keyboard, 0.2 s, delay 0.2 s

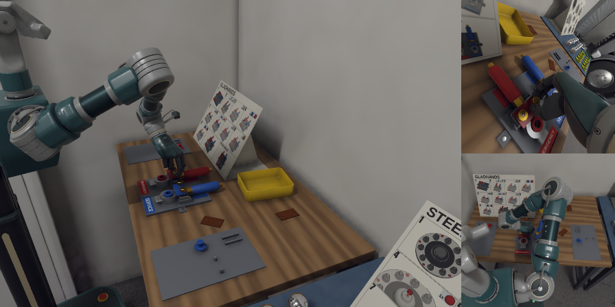R -202 588 1000, 1 100 -1, 71 -1 -70, 16, tips 15 31 124, 24 62 125, 6 63 125, -10 43 56, -22 42 51. Base. Camera 1530, 0 46 89, 100 1 0

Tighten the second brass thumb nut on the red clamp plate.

> q23 z5 thumb 0 -1 -1 ring 0 -1 2
